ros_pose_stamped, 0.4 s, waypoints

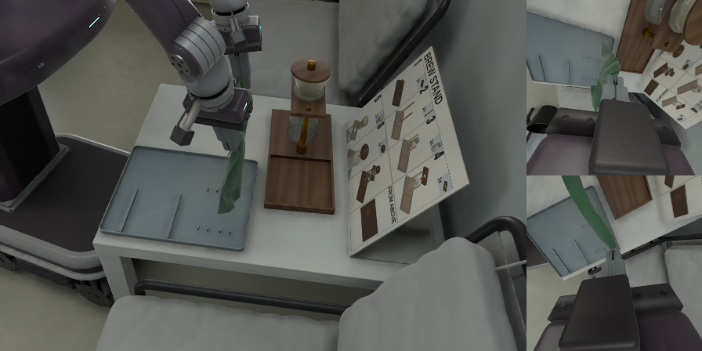R 523 -93 265, 15 26 -96, 99 0 15, 2. L 478 81 263, 21 -2 -98, 92 33 19, 5. Base. Camera 743 -652 844, -18 65 -74, 94 34 6
right_pose: {position: {x: 0.5229, y: -0.0929, z: 0.2651}, orientation: {x: -0.693, y: -0.705, z: -0.144, w: 0.038}}
right_gripper: {position: 0.0019}
left_pose: {position: {x: 0.4777, y: 0.0809, z: 0.2626}, orientation: {x: 0.577, y: 0.810, z: 0.053, w: 0.094}}
left_gripper: {position: 0.0050}
base: {forward: 0.0000, left: 0.0000, turn_left: 0.000}

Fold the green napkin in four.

right_pose: {position: {x: 0.5260, y: -0.0941, z: 0.2631}, orientation: {x: -0.657, y: -0.739, z: -0.149, w: 0.026}}
right_gripper: {position: 0.0000}
left_pose: {position: {x: 0.4785, y: 0.0793, z: 0.2670}, orientation: {x: 0.589, y: 0.803, z: 0.071, w: 0.054}}
left_gripper: {position: 0.0000}
